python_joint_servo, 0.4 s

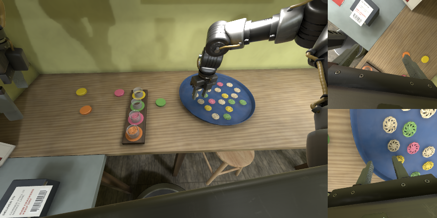R joints 113 29 -125 100 -63 16 -35, 545 -259 84, 0 0 -100, 22 -98 0, 48. L joints 156 25 -133 122 -77 49 93, 383 305 327, -11 27 -96, 93 36 0, 110. Torso joints 654. Base. Head -9 52. Camera 125 -11 544, 61 -9 -78, -15 -99 0
right.servo_j([1.973, 0.511, -2.185, 1.737, -1.108, 0.280, -0.608])
right.gripper.move(0.048)
left.servo_j([2.724, 0.431, -2.318, 2.125, -1.343, 0.854, 1.618])
left.gripper.move(0.110)
torso.move(0.654)
base.move(0.000, 0.000, 0.000)
head.move(-0.151, 0.900)

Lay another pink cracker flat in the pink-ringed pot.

right.servo_j([1.928, 0.643, -2.225, 1.625, -1.126, 0.261, -0.952])
left.servo_j([2.725, 0.432, -2.319, 2.124, -1.344, 0.854, 1.615])
base.move(0.000, 0.000, -0.001)
